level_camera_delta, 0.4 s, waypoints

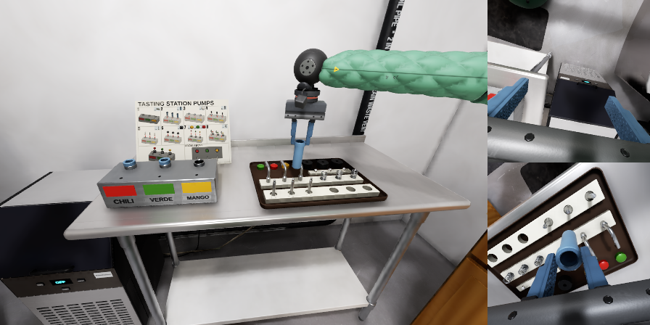R 180 216 571, 1 100 0, -98 1 21, 34. L -555 143 279, 0 100 0, -99 0 -10, 110. Base. Head -6 27. Camera 1344, 0 46 89, 100 0 0

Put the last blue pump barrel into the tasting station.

R352485509500500501466 L500501500 B500500500 E501500
